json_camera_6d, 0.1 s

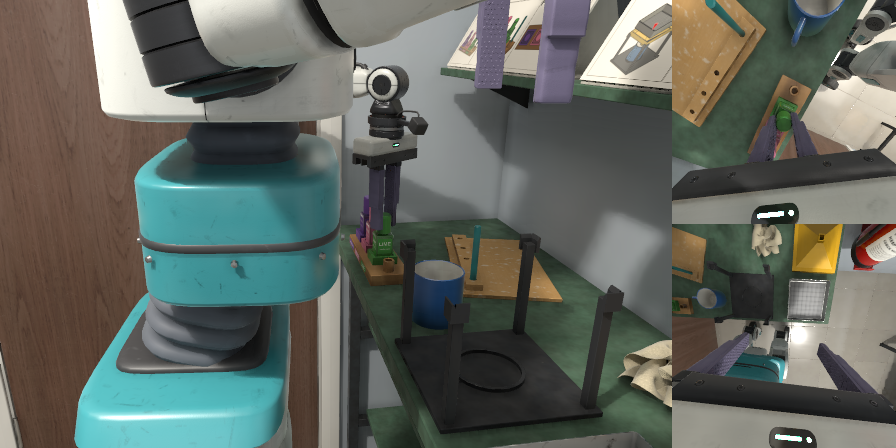R 149 -119 443, 0 95 32, 6 32 -95, 128. L 92 -6 1039, -1 95 32, -73 22 -64, 27. Base. Camera 427, 1 -95 -32
{"right": {"position": [0.149, -0.119, 0.443], "rotation": [0.998, -0.014, 0.058, 0.060, 0.316, -0.947], "gripper": 0.128}, "left": {"position": [0.092, -0.006, 1.039], "rotation": [0.679, 0.242, -0.693, -0.734, 0.216, -0.644], "gripper": 0.027}, "base": [0.000, 0.000, 0.000]}

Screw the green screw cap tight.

{"right": {"position": [0.149, -0.119, 0.443], "rotation": [0.998, -0.014, 0.058, 0.060, 0.316, -0.947], "gripper": 0.128}, "left": {"position": [0.091, -0.002, 1.038], "rotation": [0.556, 0.267, -0.787, -0.831, 0.171, -0.529], "gripper": 0.019}, "base": [0.000, 0.000, 0.000]}
